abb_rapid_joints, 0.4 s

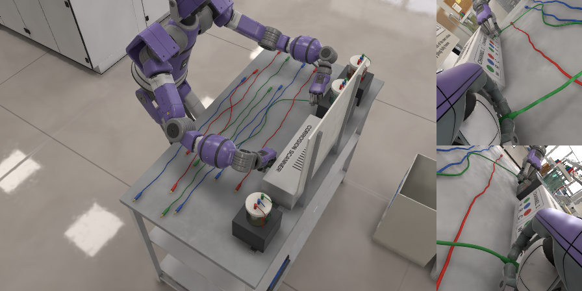R joints 74 30 -24 58 85 -82 -88, 612 -208 35, 24 18 -95, 6 98 20, 0, tips 19 37 105, 19 57 108, 6 45 63, -10 43 56. L joints 74 30 -24 59 85 -82 -86, 609 204 35, 22 -18 -96, -6 98 -20, 0, tips 17 -37 105, 19 -56 108, 6 -45 63, -10 -43 56. Torso joints 432. Base. Camera 1019 -1069 1331, -38 50 -78, 82 57 -3
T_ROB_R: MoveAbsJ [73.7,30.1,-23.6,58.4,85.1,-81.9,-87.5], vmax, fine, tool0;
T_ROB_R: g_MoveTo 0.0;
T_ROB_R: Set_thumb [18.6,36.8,105.2];
T_ROB_R: Set_index [18.5,56.6,107.7];
T_ROB_R: Set_middle [6.3,45.2,63.1];
T_ROB_R: Set_ring [-10.0,42.7,55.7];
T_ROB_L: MoveAbsJ [73.9,29.9,-24.2,58.7,85.1,-82.2,-86.0], vmax, fine, tool0;
T_ROB_L: g_MoveTo 0.0;
T_ROB_L: Set_thumb [16.7,-36.6,105.0];
T_ROB_L: Set_index [18.6,-56.2,107.8];
T_ROB_L: Set_middle [6.5,-44.6,62.9];
T_ROB_L: Set_ring [-10.1,-43.2,56.0];
Set_torso [431.6];
Set_base [0.0,0.0,0.0];

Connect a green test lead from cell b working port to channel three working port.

T_ROB_R: MoveAbsJ [69.6,31.9,-21.4,65.6,84.5,-76.9,-88.0], vmax, fine, tool0;
T_ROB_R: g_MoveTo 0.5;
T_ROB_R: Set_thumb [20.9,56.0,93.6];
T_ROB_R: Set_index [24.0,36.5,91.8];
T_ROB_R: Set_middle [6.3,44.9,63.4];
T_ROB_R: Set_ring [-10.0,42.8,55.6];
T_ROB_L: MoveAbsJ [69.6,31.7,-21.9,66.2,84.4,-76.9,-86.2], vmax, fine, tool0;
T_ROB_L: Set_thumb [19.6,-56.2,92.2];
T_ROB_L: Set_index [23.8,-35.4,91.8];
T_ROB_L: Set_middle [6.5,-44.7,62.9];
T_ROB_L: Set_ring [-10.1,-43.3,56.0];
